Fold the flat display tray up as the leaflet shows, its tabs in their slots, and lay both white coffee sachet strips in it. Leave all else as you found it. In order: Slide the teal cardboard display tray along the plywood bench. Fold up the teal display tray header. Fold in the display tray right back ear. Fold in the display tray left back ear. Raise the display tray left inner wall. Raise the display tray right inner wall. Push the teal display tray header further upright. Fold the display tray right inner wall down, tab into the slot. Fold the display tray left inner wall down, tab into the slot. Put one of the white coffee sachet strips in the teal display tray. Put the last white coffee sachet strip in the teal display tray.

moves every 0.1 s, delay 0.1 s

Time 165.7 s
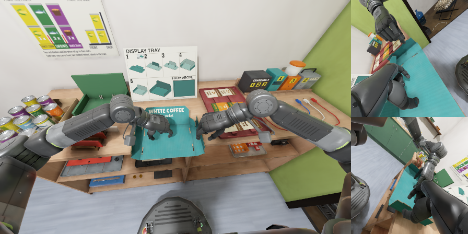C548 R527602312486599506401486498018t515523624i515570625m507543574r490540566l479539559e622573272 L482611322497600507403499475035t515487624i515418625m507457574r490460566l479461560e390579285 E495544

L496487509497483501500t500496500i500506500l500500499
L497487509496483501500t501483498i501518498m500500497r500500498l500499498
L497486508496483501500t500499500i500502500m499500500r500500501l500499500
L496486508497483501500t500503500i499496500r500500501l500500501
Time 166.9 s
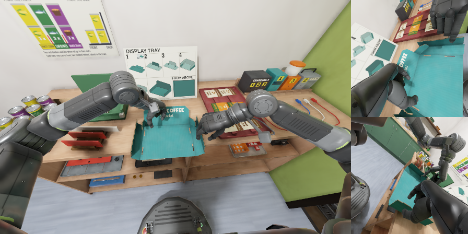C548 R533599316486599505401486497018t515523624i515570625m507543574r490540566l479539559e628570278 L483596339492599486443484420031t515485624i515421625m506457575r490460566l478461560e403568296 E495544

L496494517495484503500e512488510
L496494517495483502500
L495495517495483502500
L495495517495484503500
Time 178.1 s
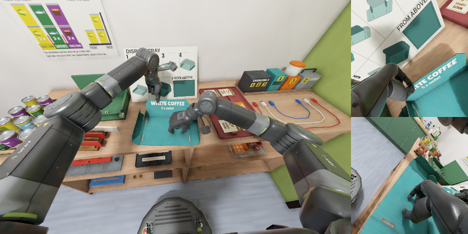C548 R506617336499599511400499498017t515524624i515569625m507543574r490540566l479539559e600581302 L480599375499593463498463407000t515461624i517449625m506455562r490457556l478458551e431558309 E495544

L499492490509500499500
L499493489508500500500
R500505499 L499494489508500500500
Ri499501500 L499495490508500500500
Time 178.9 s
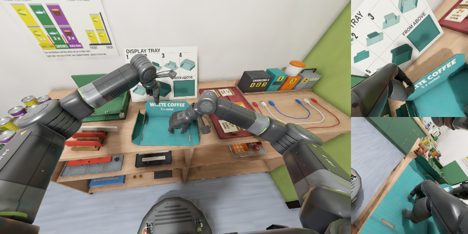C548 R506617336498599511400498498017t515524624i515569625m507543574r490540566l479539559e600581302 L479597369500599486498486401000t515461624i517449625m506455562r490457556l478458551e417561304 E495544

Ri500502501 L500496489508500500500
L500497490507500499500
L500497492505500500500
hold
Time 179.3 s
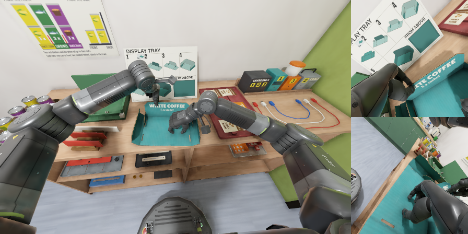C548 R506617336498599511400498498017t516524624i515569626m507543574r490540566l479539559e600581302 L479596366501600495498495400000t515461624i517449625m506455562r490457556l478458551e413563302 E495544

Rt501499501 L501498498
hold
Ri499503500
L501499499
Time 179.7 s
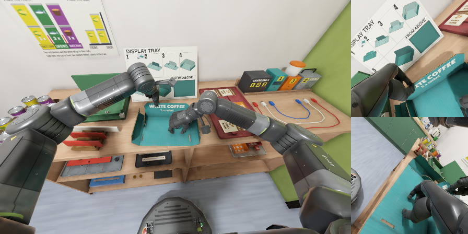C548 R506617336498599511400498498017t516524625i515570626m507543574r490540566l479539559e600581302 L479596365500600496499496400000t515461624i517449625m506455562r490457556l478458551e412563302 E495544

Rt500499500 L501502499
L501505499
Ri500500499 L501505499
Rt500499500i500499500 L501504498
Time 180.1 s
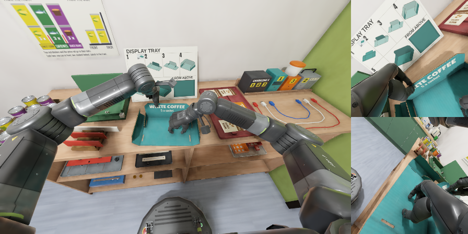C548 R506617336499599511400499498019t515524625i515572625m507543574r490540566l479539559e600581302 L479597366500600496499496400000t515461623i517449625m506455562r490457556l478458551e413563302 E495544

Ri500498500 L501505498
R501505499 L501506498
hold
L501507498
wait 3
R504498499 L501507498
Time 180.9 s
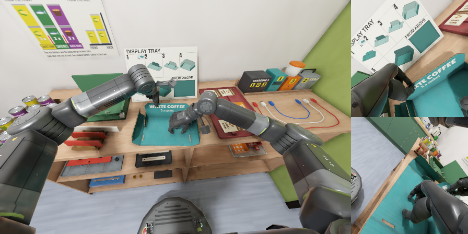C548 R506617336499599511400499498018t515524624i515570625m507543574r490540566l479539559e600581302 L479597366501600497499497400000t515460623i517449625m506455562r490457556l478458551e413564302 E495544

R508491498
R511485498500501500500
R511481498t500501500
R512482498500501500500t500501500
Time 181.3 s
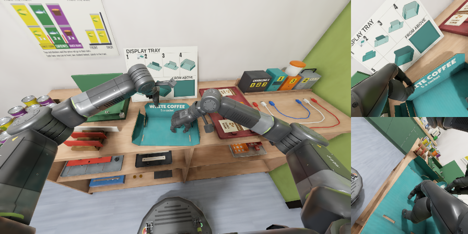C548 R510613335499599511400499499018t515523625i515570625m507543574r490540566l479539559e603579301 L479597366501600497499497400000t515460623i517449625m506455562r490457556l478458551e413564302 E495544

R513482498499502500500
R513484498499502500500
R513484499499502499500
R513484499499502499500
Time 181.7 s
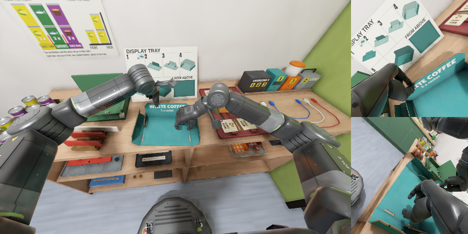C548 R515606335500600510400500502018t515524625i515570625m507543574r490540566l479539559e607576300 L479597366501600497499497400000t515460623i517449625m506455562r490457556l478458551e413564302 E495544

R513484500499502500500
R514485501499501502500
R515485503499500503500
R516487504499499505500
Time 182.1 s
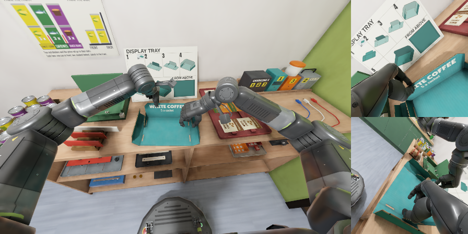C548 R520601336498600509400498503018t515524625i515570625m507543574r490540566l479539559e610573298 L479597366501600497499497400000t515460623i517449625m506455562r490457556l478458551e413564302 E495544

R517490504499498506500
R519495504499498508500
R520498503499499509500
R521501503499500510500
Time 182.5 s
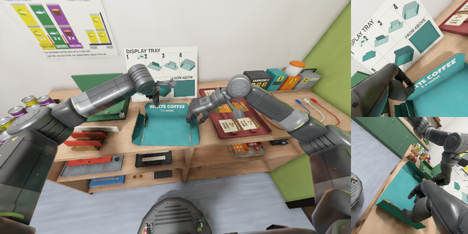C548 R527598337488599507401488501018t515524625i515570625m507543574r490540566l479539559e616574292 L479597366501600497499497400000t515460623i517449625m506455562r490457556l478458551e412564302 E495544

R521501504500500511500
R521501505500499511500
R521502505499499511500
R519503504499499511500
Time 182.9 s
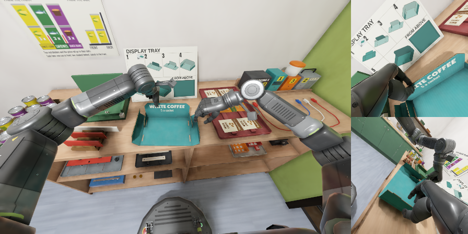C548 R535599339471596506404471500018t515524625i515570625m507543574r490540566l479539559e621576284 L479597366500600497499497400000t515460623i517449625m506455562r490457556l478458551e412564302 E495544

R518506504500500511500
R514511503500500512500e507507485
R510515503500499512500e504509488
R503518502500499508500
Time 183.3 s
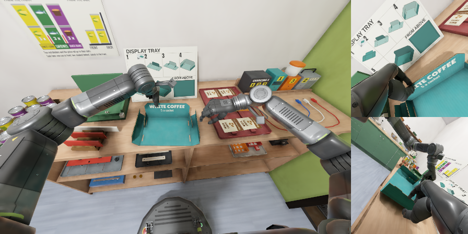C548 R540603341457590506410456499018t515524625i515570625m507543574r490540566l479539559e624578278 L479597366500600497499497400000t515460623i517449625m506455562r490457556l478458551e412564302 E495544

R498517501500500504500
R496511500
R498504499 L500507497
hold
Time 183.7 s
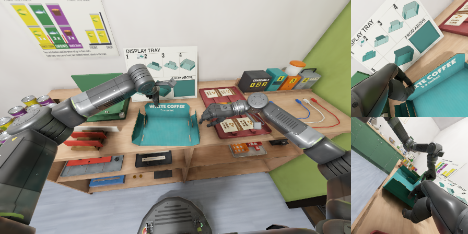C548 R534611337455589507411455501018t515524625i515570625m507543574r490540566l479539559e618584272 L475601363500600497497497400000t515460623i517449625m506455562r490457556l478458551e407567300 E495544

hold
hold
R496498499500499500500
R493496499
R491496500
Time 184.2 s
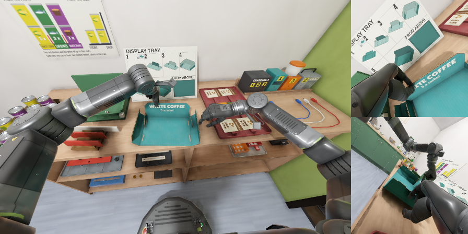C548 R538607341455589505411455499018t515524625i515570625m507543574r490540566l479539559e623581278 L479597366500600497499497400000t515460623i517449625m506455562r490457556l478458551e412564302 E495544

R491496500
R491497499
R491498499
R491498499
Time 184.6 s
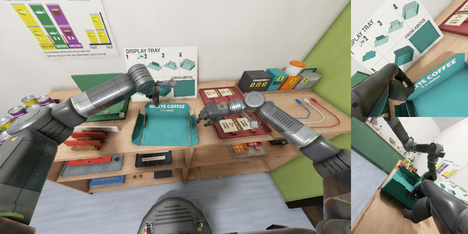C548 R534606341455589505411455499017t515524625i515569625m507543574r490540566l479539559e622582280 L479597366500600497499497400000t515460623i517449625m506455562r490457556l478458551e412564302 E495544

R491498499
R491498499 Lt505471486i507532482
R491500499
R490500499i501501500
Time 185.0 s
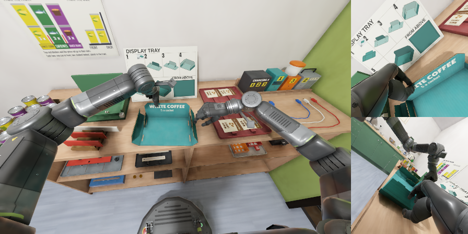C548 R531606341455589505411455499017t515524625i515569625m507543574r490540566l479539559e620582281 L479597366500600497499497400000t515460623i517449625m506455562r490457556l478458551e412564302 E495544

R490501499
R490501499
R491501500i500502500
R491502500
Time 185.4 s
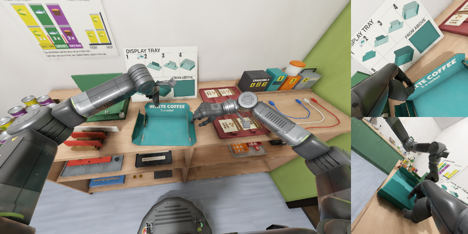C548 R528606341455589505411455499017t515524625i516569625m507543574r490540566l479539559e619584283 L479597366500600497499497400000t515461623i517449625m506455562r490457556l478458551e412564302 E495544

R491502499i499502501
R491503499
R491503500
R491503500
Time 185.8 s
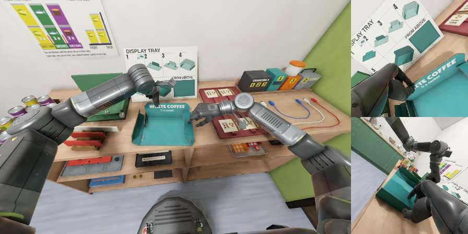C548 R525608342455589505411455499018t515524625i515570626m507543574r490540566l479539559e617585284 L479597366500600497499497400000t515461623i517449625m506455562r490457556l478458551e412564302 E495544

R491502500
R491503499501500499500i499501500
R491503499501500498500
R491503499500500495500
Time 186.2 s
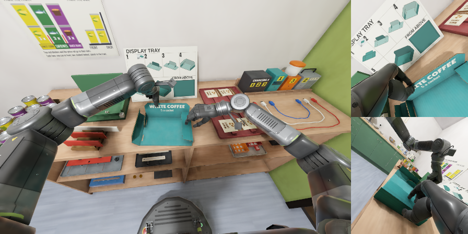C548 R522609342455589506411455499018t515524625i515571626m507543574r490540566l479539559e615586285 L479597366500600497499497400000t515461623i517449625m506455562r490457556l478458551e412564302 E495544

R492503499500500493500
R494502499i500500499
hold
Ri501499500
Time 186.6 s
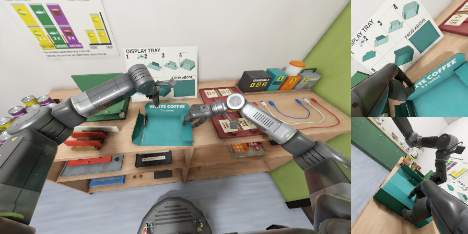C548 R520610342461592506408461499019t515523625i514571625m507543574r490540566l479539559e614585288 L479597366500600497499497400000t515461623i517449625m506455562r490457556l478458551e412564302 E495544

hold
Rt500502500i501500500
R499501499500500498500t500508498i501494498m500500499r500500499
R499502499500501496500m500500498r500501498l500501499e500493504
R498502499500501494500t500508498i500493499m500500497l500501498
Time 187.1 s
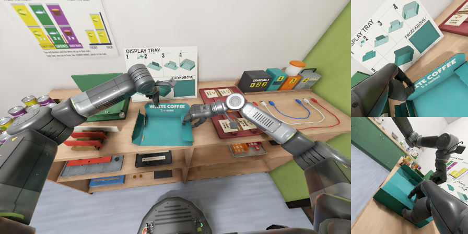C548 R520610341463593506407463499016t515525624i516569624m507543573r490540565l479539559e614584288 L479597366500600497499497400000t515461623i517449625m506455562r490457556l478458551e412564302 E495544

R498502499500501493500i500495500r500501498
R497502499500500492500m500500498r500500498
R497502499500500492500t501506499
R497503499500500493500
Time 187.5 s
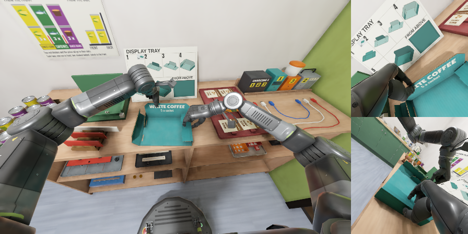C548 R520611342471596506404471500014t515527624i515567625m507543571r490541563l478540557e613581291 L479597366500600497499497400000t515461624i517450625m506455562r490457556l478458551e412564302 E495544

R497503499500501493500
R497504499500501492500
R497504499500500492500
R497505499499500492500
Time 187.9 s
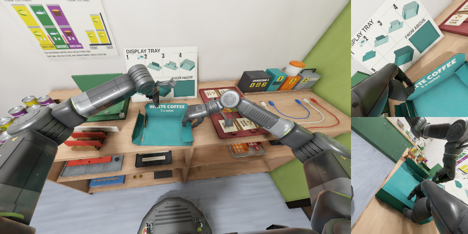C548 R520611342481598506402481501013t514527624i515566625m507543570r490541563l478540557e612579294 L479597366500600497499497400000t515461624i517450625m506455562r490457556l478458551e412564302 E495544

R497506499499500493500
R497506499500500492500l500500499
R497506499500500492500
R497505500500500492500
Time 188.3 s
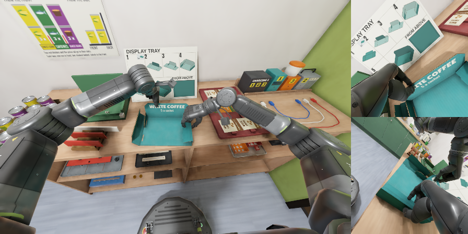C548 R520612342490599506401489501012t515527624i515566624m507543570r490541563l478540557e609578297 L479597366500600497499497400000t515461624i517449625m506455562r490457556l478458551e412564302 E495544

R497506500499501493500
R498506500500501494500
R498505499500500496500
hold
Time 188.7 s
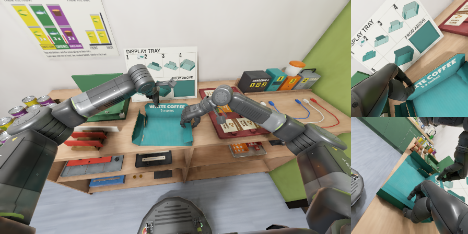C548 R519613342498600506400498502013t515527624i515565624m507543570r490541563l478539556e608577299 L479597366500600497499497400000t515461624i517450625m506455562r490457556l478458551e412564302 E495544

hold
hold
R500504499
Rt501507499r500500499
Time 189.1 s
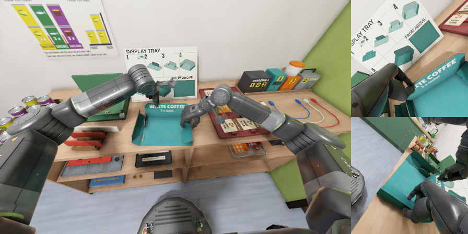C548 R519613342499600506400498501013t515526624i515565624m507543570r490541563l478539556e607576299 L479597366500600497499497400000t515461624i517450625m506455562r490457556l478458551e412564302 E495544

hold
R501504499
hold
R501504499
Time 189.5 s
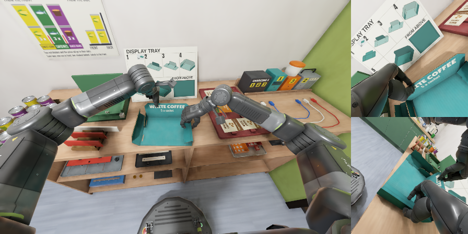C548 R520613342498600506400498501012t515528624i515566624m507543570r490541562l478539556e608577299 L479597366501600497499497400000t515461624i517450625m506455562r490457556l478458551e412564302 E495544

hold
R501504499
hold
hold
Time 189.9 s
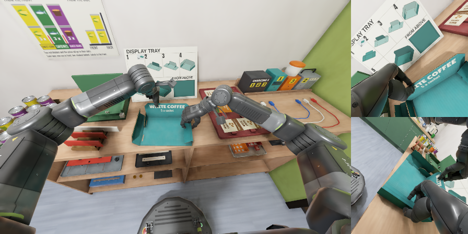C548 R520614342498600506400498501011t515529624i515566625m507543570r490541562l478539556e608577298 L479597366501600497499497400000t515461624i517450625m506455562r490457556l478458551e412564302 E495544

R501503499
hold
Rt501504499i501497499
Rt501503499
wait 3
Rt500507502i503494501r500500501
Rt500508501i503492499
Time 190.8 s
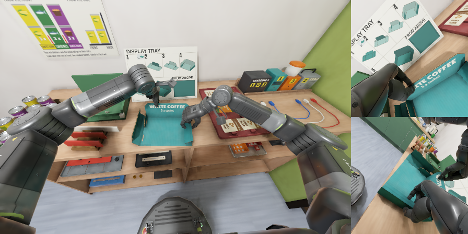C548 R520614342498600506400498501011t515529624i516566625m507543570r490540562l478539556e608577298 L479597366501600497499497400000t515461624i517450625m506455562r490457556l478458551e412564302 E495544

Ri503492499
Rt501508499
hold
hold
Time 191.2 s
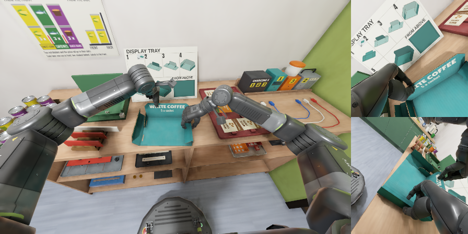C548 R520614342499600507400498502009t516530626i518565625m507543570r490540563l478539556e608577298 L479597366501600497499497400000t515461624i517450625m506455562r490457556l478458551e412564302 E495544

hold
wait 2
R500503498499500496500
R499504498500500493500
R498504498501500490500
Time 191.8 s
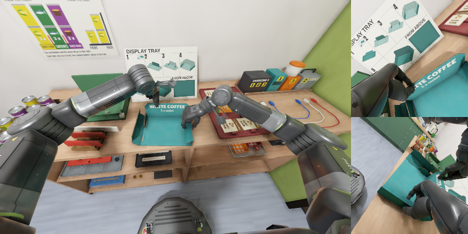C548 R521614342501600506400501502009t516530626i518565625m507543570r490540563l478539556e607576299 L479597366501600497499497400000t515461624i517450625m506455562r490457556l478458551e412564302 E495544

R499504498501500490500
R499504498501500490500
R499504498501500490500
R499503498501500489500
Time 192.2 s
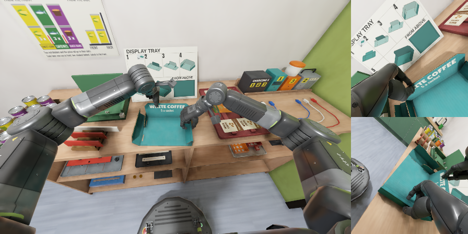C548 R521614342514599508401513503007t516531626i519563625m507543570r490540563l478539556e604574303 L479597366501600497499497400000t515461624i517450625m506455562r490457556l478458551e413564302 E495544

R499503498501500490500
R499503497501501490500
R500503497500501490500
R501503498500501489500
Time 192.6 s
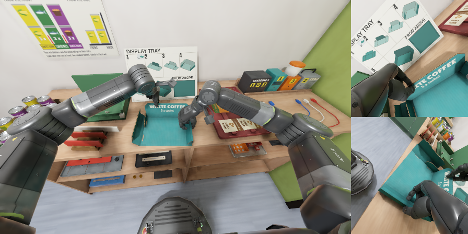C548 R520614342526596510403526504008t516530626i519562624m507543570r490540563l478539556e599572306 L479597366501600497499497400000t515461624i517450625m506455562r490457556l478458551e413564302 E495544

R501503498501501489500
R501504498501501489500
R502504498501501489500
Rt501510498
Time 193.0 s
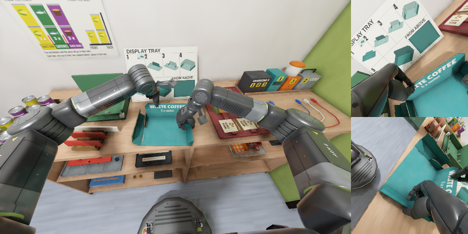C548 R520614342539592510408538506011t515528626i519563624m507543570r490540563l478539556e595570310 L480597366501600497498497400000t515461624i517450625m506455562r490457556l478458551e413564302 E495544

R503504498500500495500
R504504498i500494499
hold
hold
Rt501517496i498498500m500500503r500500502l501500503
